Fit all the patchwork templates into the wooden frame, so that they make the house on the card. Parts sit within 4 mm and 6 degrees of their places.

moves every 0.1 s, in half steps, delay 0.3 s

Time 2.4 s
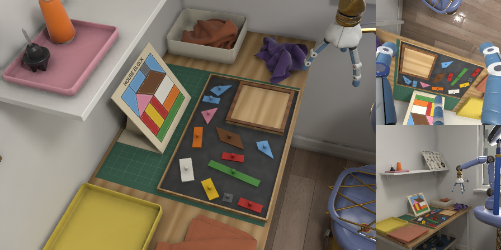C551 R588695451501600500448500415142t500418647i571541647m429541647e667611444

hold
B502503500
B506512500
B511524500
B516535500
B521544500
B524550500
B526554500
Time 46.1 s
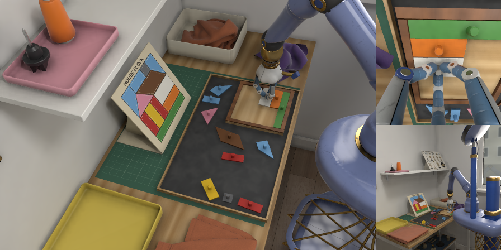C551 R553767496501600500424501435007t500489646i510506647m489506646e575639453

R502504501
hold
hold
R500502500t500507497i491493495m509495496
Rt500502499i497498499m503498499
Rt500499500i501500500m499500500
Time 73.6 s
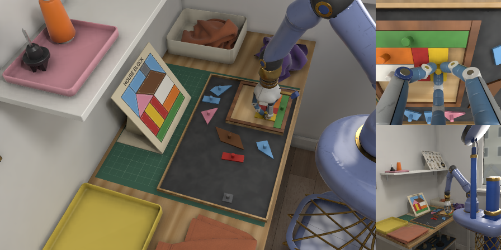C551 R548768474501600500423501436010t500486647i512506647m490506647e573634441

Ri501500500m499500500
Rt500499500i501501500m499501500
Rt500498500i502501500m498501500
Rt500497500i502501500m498501500
Rt500497500i503502500m497502500
Rm496502500
Rm497502500
hold
Rm499501500
hold
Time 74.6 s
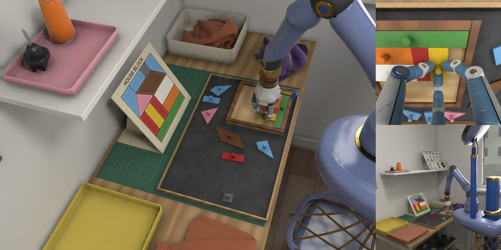C551 R548768474501600500423501436018t500483647i515509647m486508647e573634441

hold
R500494500t500498500i501501500m499501500
R500486500
R500476500m499500500
R496470498
R489466489
R483468480500498500500
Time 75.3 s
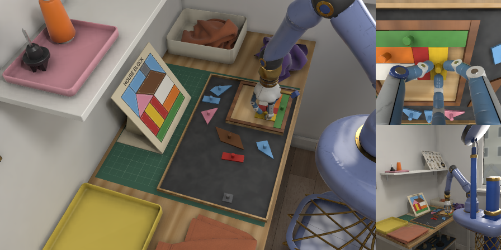C551 R548766474501600500423501436022t500481647i516509647m484510647e574632439

R475476467
R468484458500498500500
R461490449500496500500e487498464
R457496443500494500500e483502462
R451500436e482506462
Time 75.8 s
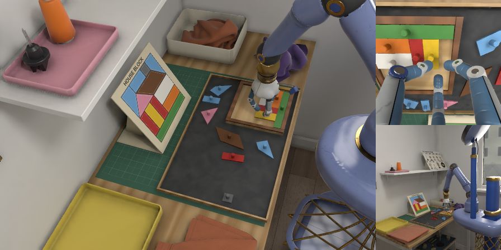C551 R544758468501600500424501436022t500481647i517510647m484509647e576628432

R449500435497496501500e481506464
R448498434497494501500
R449498435500494500500
R451500438
R455504442500496500500
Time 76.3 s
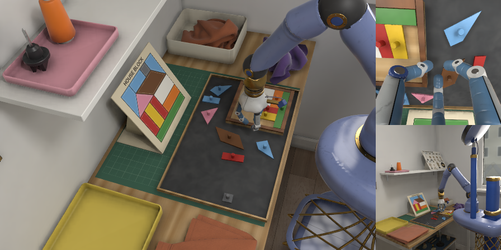C551 R531757451501600500426500432022t500481647i517510647m484509647e570629421

R462504451499496502500
R467504460499496502500
R478504471
R488504482
R495502491
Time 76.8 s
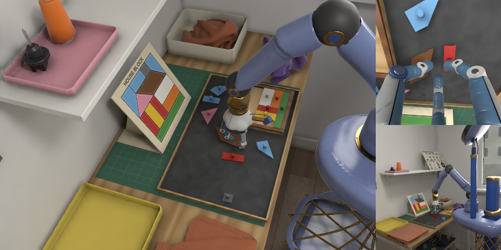C551 R519758436501600500429501429022t500481647i517510647m484509647e566632413

hold
hold
hold
R499506502
R499512502
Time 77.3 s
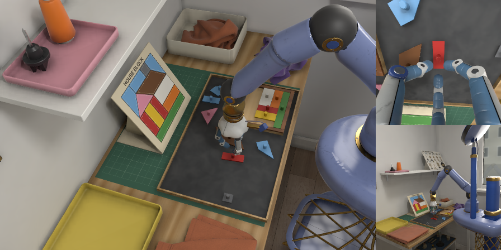C551 R516758432501600500430500429022t500481647i517510647m484509647e565633412

R502518501
R503524499
R501528498
R498530499
R500530500
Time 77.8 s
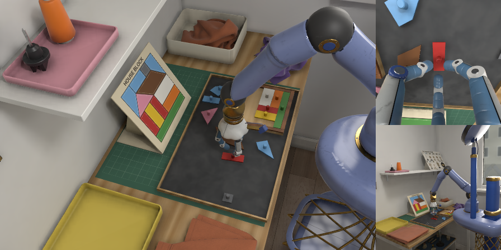C551 R516762432501600500430500429022t500481647i517510647m484509647e563635413

R502528501
R502520501
R502514501
hold
hold
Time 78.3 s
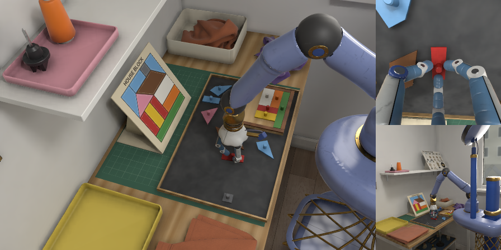C551 R516770432501600500430501429022t500481647i517510647m484509647e559640414

Rt500503500i497498500m503498500
Rt500505500i495497500m505497500
Rt500505500
Rt500505500i495497500m505497500
Rt500505500i495497500m505497500
Rt500505500i499500500m501500500
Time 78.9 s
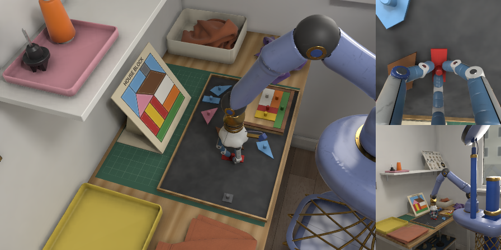C551 R516771432500600500430500429014t500485647i513507647m488507647e558640414

Rt500501500i497499499m503499499
Rt500505497i491495495m509495495
Rt500509494i485491491m515491491
R500502500t500513493i482489488m519489488
Ri482490489
Rt500512494m518491489
Ri482491489
hold
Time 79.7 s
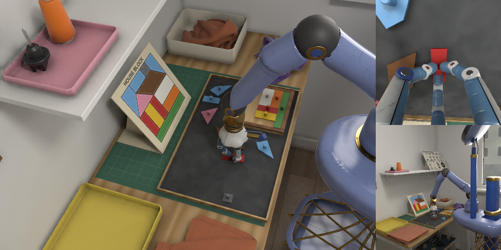C551 R516771432500600500430500429007t500489646i511505647m490505647e558640414

hold
R500492500
R500482500
R499470502
R499462502
R504458506e521478492
R510460513e524476495
R518468523500502500500
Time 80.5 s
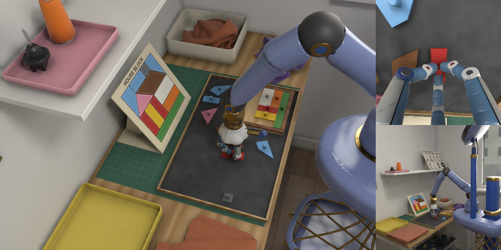C551 R516765432500600500430500429007t500490646i511505647m490505647e562637414

R529478534500504500500
R537488542500504500500
R543496547499504497500
R549500553499506497500
R550498556500506500500
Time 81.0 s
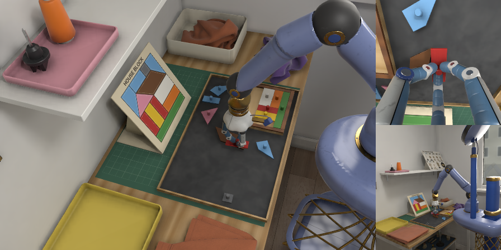C551 R522757440500600500428500430007t500490646i511505647m490505647e568631416

R552498557500506500500i482492489m518492489
R552498557501506498500
R548498555
R543498551500504500500
R535504541500504500500e507500518
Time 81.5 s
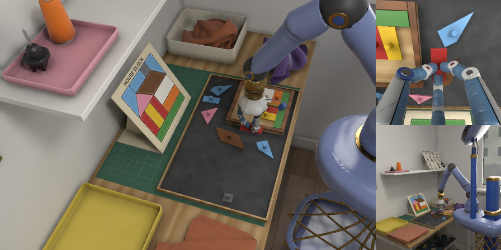C551 R536757455500600500425500434007t500490646i511506647m490505647e573628426

R528510531501504498500
R517518520
R509524515
R503526508
R502524501
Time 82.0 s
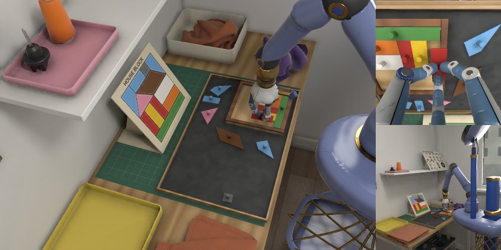C551 R545759465501600500423500437007t500490646i511506647m490505647e575628432

R502520501
R500514500
hold
hold
hold
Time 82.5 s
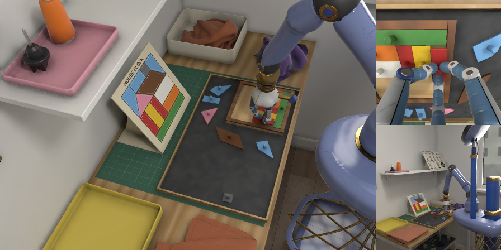C551 R545765466501600500423501437007t500490646i511506647m490505647e572632435

hold
R501502503
R503504503
R504506502
R502506501
R500508500t500511494i482493489m518492489
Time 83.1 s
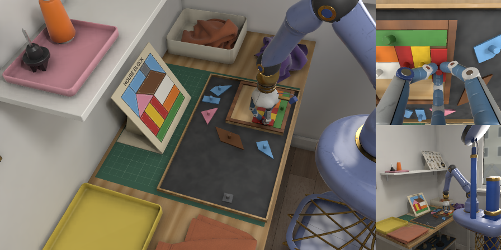C551 R546766467501600500423501436007t500490646i511506647m490505647e572632436

R499510502
hold
R502502501
hold
R501502498
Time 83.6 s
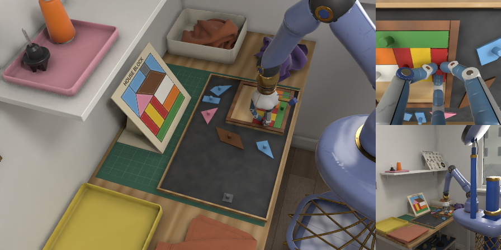C551 R546768467501600500423501436007t500490646i511506647m490505647e571633437

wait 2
Rt500508496i486494493m514494493
Rt500503499i495498498m505498498
Rt500499500i501500500m499500500
R500504500500500500500t500499500i501501500m499501500
Rt500498500i502501500m499501500
Rt500498500i502502500m498502500
Rt500496499i503502500m496502500
Ri504503500m496503500
Rt500496500
Rt500499500m496502501
Ri503502501m497502501
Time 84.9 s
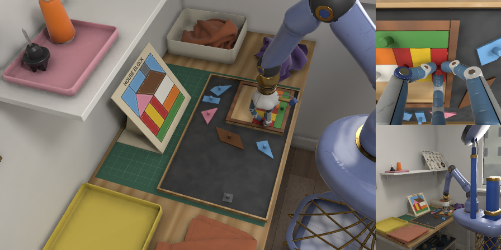C551 R546768467501600500423500436013t500486646i513507646m488507646e571633437

Rm497502502
Ri503502502
hold
Rt500501501
R501500498
R501496498t500501500i502501501
R501488498
R500476500i499499500
R497466501t500499500m501499499
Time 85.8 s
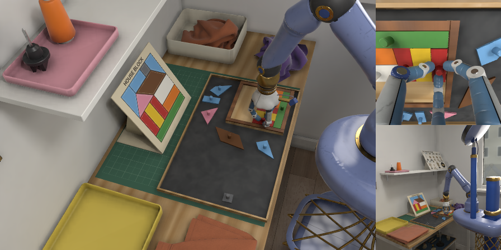C551 R546768466501600500423500436019t500484646i516509647m485509647e571633436

R484464506500502500500i498499499
R469466513m502499499
R452476516500504500500t500499501
R438486517500506500500
R426494521500506500500
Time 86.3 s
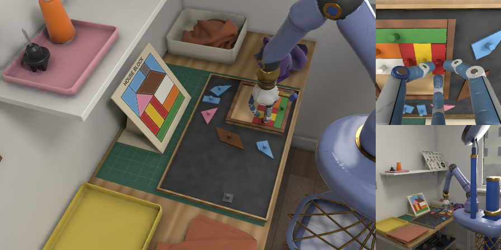C551 R543760467501600500422500437019t500484646i516509647m484509647e574629433

R417500526500506500500e456538501
R415502527500506500500e454544502
R414500524499506502500
R416498523501506503500
R423500523501506503500
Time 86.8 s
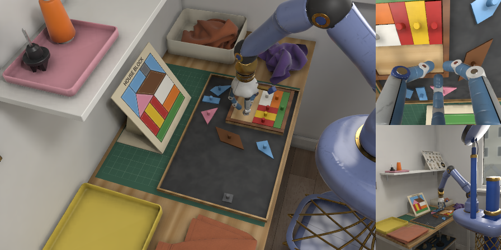C551 R524757473502600500419501441018t500483647i515509646m485508646e564638433

R430504520501506503500
R440508518501506503500
R458506512
R475504509
R489502506
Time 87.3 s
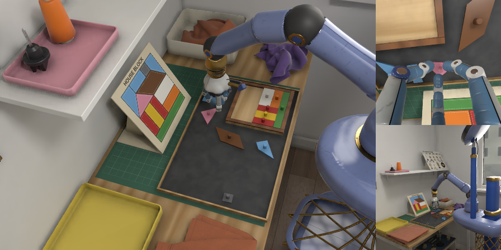C551 R503758479501600500416501446018t500483647i515509646m485508646e555651436

R497502503500502500500
R500500500
hold
Rt500497499i502501500m498501500
R500504500
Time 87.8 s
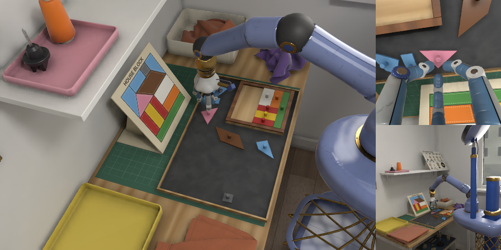C551 R498759481501600500415501448018t500483647i515509646m485508646e553655437

R499508502t500498500
R498516504m499501500
R501522503
R499528502
R500530500
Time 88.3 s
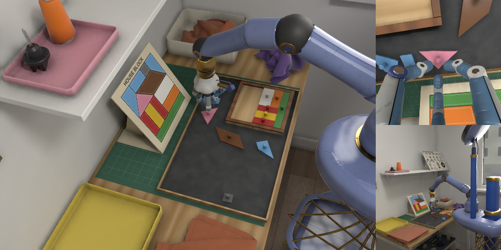C551 R498761481501600500415501448023t500481647i517510646m484509646e553656438

R500528500
R500524500
R500520500
R500514500
hold
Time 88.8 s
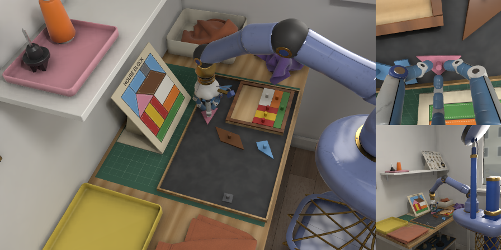C551 R498768481501600500415501448023t500481647i517510646m483510646e551660439

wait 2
Rt500505500i496498500m504498500
hold
Rt500505500i496498500m504498500
Rt500505500i496498500m504497500
Rt500505500i496498500m504497500
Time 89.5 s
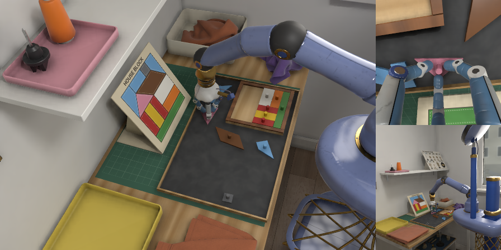C551 R498770481501600500415501448019t500483647i515509646m485509647e550661439

Rt500505500i496497500m504497500
Rt500501500i499499500m501500500
Rt500506497i493496496m507496496
Rt500511494i487492492m513493492
Rt500514492i483490489m517490489
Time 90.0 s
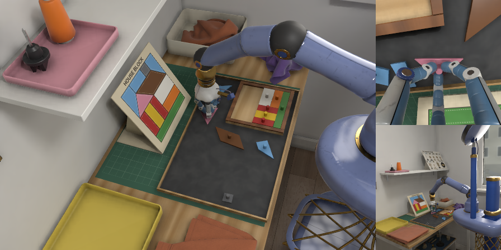C551 R498770481501600500415501448009t500488647i511507647m489506647e550661439

Rm516491490
hold
Rt500512493
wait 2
R500492500
R500482500
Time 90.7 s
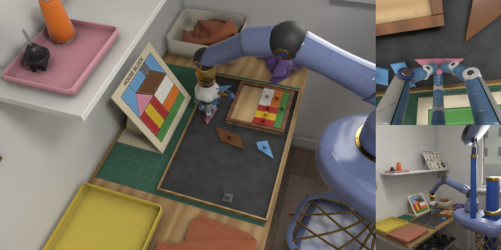C551 R498770481501600500415501448007t500490646i511507646m490506646e550661439

R502472501
R502464501e507480488
R509460499500498500500
R519462497
R534470497500498500500
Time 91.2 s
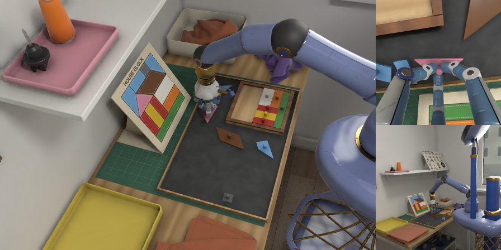C551 R498766482501600500415501448007t500490646i511507646m490506646e552658438

R547480496500496500500
R560490497500494500500
R567496496500494500500
R570498495499494497500
R570498493499492497500
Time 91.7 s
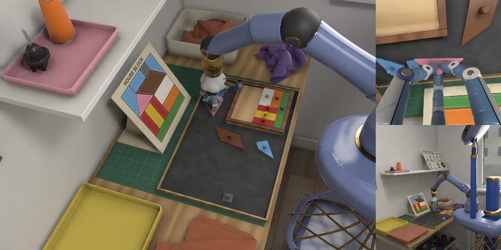C551 R506758481500600500416500445007t500490646i511507646m490506646e558647436

R570500493500492500500
R570500493500494500500
R561504495499496497500
R547510496499496497500
R531516498
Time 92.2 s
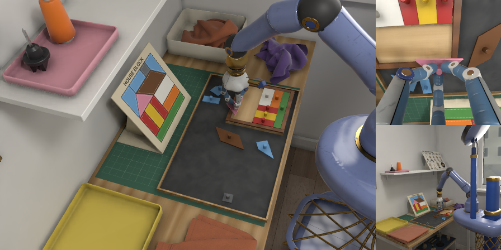C551 R526758479500600500420500440007t500490646i511507646m490506646e568636437

R518522499e494506504
R509524499e488512503
R503524499
R502518501500498500500
R500510500
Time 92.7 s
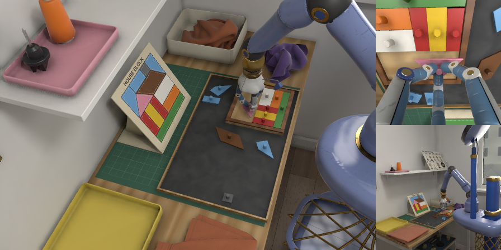C551 R535762478500600500422500438007t500490646i511507646m490506646e569636439

R500504500
hold
hold
R499500502500502500500t500511494i484489489m516493490
R499502502500504500500
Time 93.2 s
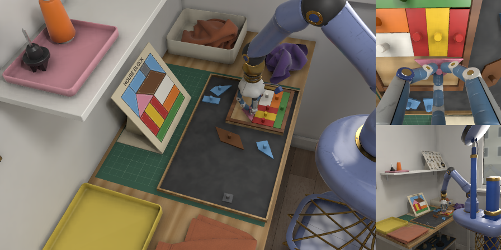C551 R536765478501600500422500437007t500490646i511507646m490506646e567638440

R500504500
R500504500
R500506500
R500506500
R503504499
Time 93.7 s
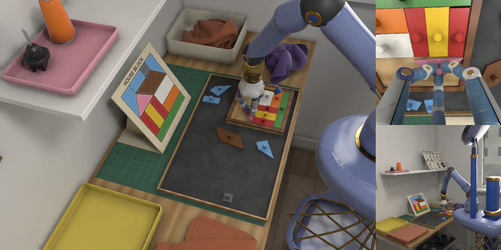C551 R536766479501600500421500439007t500490646i511506646m491506646e567638440

hold
R503502499
R503502499
hold
hold
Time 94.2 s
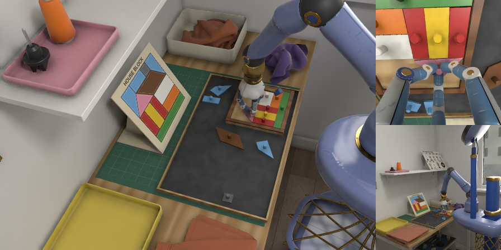C551 R536767478501600500421500439007t500490646i511506646m491506646e567639441

hold
R503500499500504500500i483491489m515492491
R503500499500506500500
R501502498500504500500
hold
R500500500
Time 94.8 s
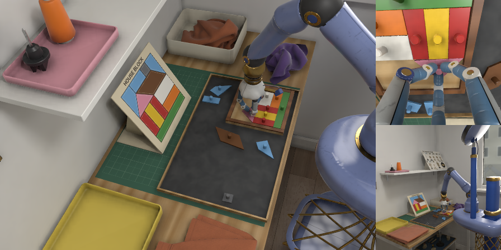C551 R536767478500600500420500440007t500490646i511506646m491506646e567639440

hold
Rt500509496i487493493m511494494
Rt500503499i495497498m504498498
Rt500499500i501500500m499500500
Rt500499500i501501500m499501500
Rt500498499i501501499m499501499
Rt500498500i502501500m498501500
Rt500494500i505503500m495503500
hold
Ri502501500
hold
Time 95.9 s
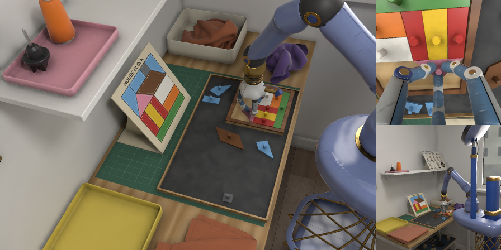C551 R536768478501600500419500441013t500486646i513508646m488507646e567639440

hold
hold
R502494501
R502486501
R500476500
R499468502
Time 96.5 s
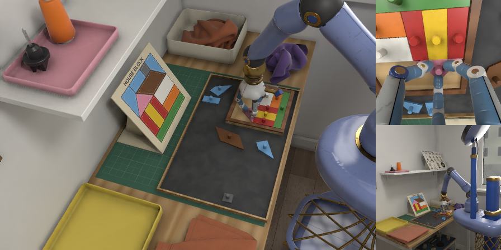C551 R536767478501600500419500441021t500481647i516509646m484509646e567639440

R496466505500496500500
R492468508500492500500
R490474513500488500500
R488482517500484500500
R482490523500480500500
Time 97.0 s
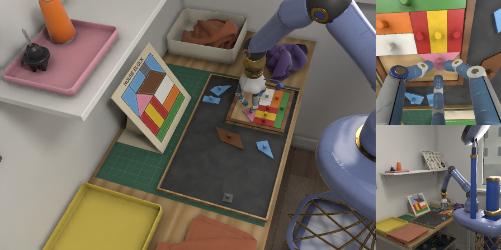C551 R536759479500600500421500439021t500481647i516509646m484509646e570634438

R478498526500476500500
R477502529500472500500
R476500531500472500500
R473500532500470500500
R472500536502468501500
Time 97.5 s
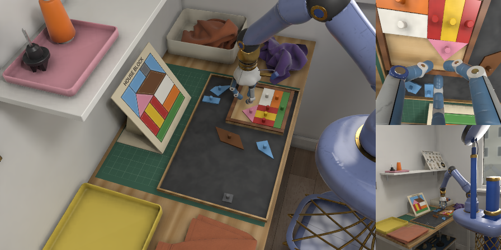C551 R530757486501600500435500424021t500481647i516509646m484509646e570637442

R472502536502466501500e489524521
R473500538500466500500e490526524
R471500538499464502500e493528527
R472502536499466502500
R472500534502468501500
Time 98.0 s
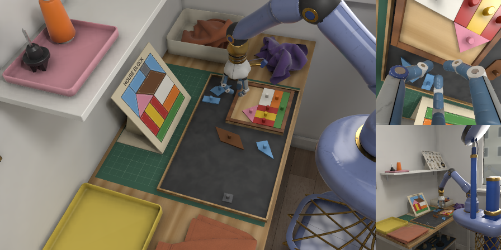C551 R522757495501600500462501408021t500481647i516509646m484509646e567644449

R472500534502468501500
R475500533502468501500
R478500532499472502500
R479500530499474502500
R480502526502476501500
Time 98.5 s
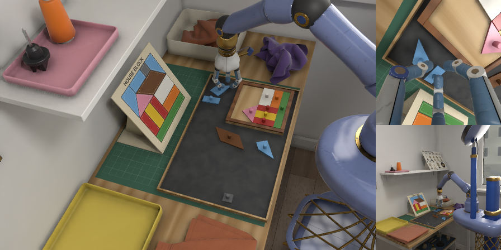C551 R515757505501600500493500400021t500481647i516509646m484509646e565652456

R482504521502482501500
R487506516500486500500
R493504512500490500500
R495504507501492503500
R497502503
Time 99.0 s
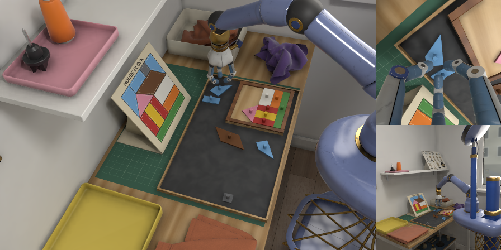C551 R509758511501600500513500401021t500481647i516509646m484509646e564660461

R499500502500500500500
hold
hold
R502504501
R502510501
